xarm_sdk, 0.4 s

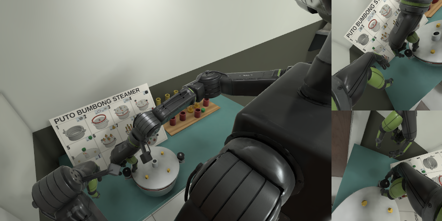R 383 262 926, 0 0 -100, 50 86 0, 20, tips 14 22 125, 16 71 126, 7 43 74, -10 40 66, -21 39 60. L 370 367 971, 0 0 -100, -93 36 0, 36, tips 15 -21 124, 24 -72 125, 7 -72 125, -10 -40 66, -21 -39 60. Base. Camera 11 356 1470, 61 -49 -62, -66 -75 -6
right.set_servo_cartesian([383.1, 262.1, 926.3, 179.8, 0.0, 149.7])
right.set_gripper_position(180)
right.move_thumb(14.3, 22.0, 124.8)
right.move_index(15.6, 71.3, 125.9)
right.move_middle(6.6, 43.5, 73.9)
right.move_ring(-10.1, 40.3, 66.2)
right.move_little(-21.1, 38.9, 59.6)
left.set_servo_cartesian([370.3, 366.8, 970.7, 179.9, -0.2, -111.0])
left.set_gripper_position(318)
left.move_thumb(14.8, -21.3, 124.0)
left.move_index(24.0, -72.3, 124.7)
left.move_middle(6.7, -72.0, 125.0)
left.move_ring(-9.7, -40.5, 66.2)
left.move_little(-20.8, -38.8, 60.0)
base.move(0.0, 0.0, 0.0)

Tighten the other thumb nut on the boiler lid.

right.set_servo_cartesian([382.6, 261.7, 929.1, 179.8, 0.0, 149.7])
right.set_gripper_position(155)
right.move_thumb(14.9, 26.1, 124.8)
right.move_index(14.9, 67.8, 125.9)
right.move_middle(6.6, 43.5, 73.5)
right.move_little(-21.6, 39.0, 59.6)
left.set_servo_cartesian([370.3, 367.0, 970.7, 179.9, -0.2, -111.0])
left.set_gripper_position(315)
left.move_thumb(15.0, -20.9, 123.9)
left.move_little(-20.7, -38.8, 60.0)
base.move(0.0, -0.1, 0.0)
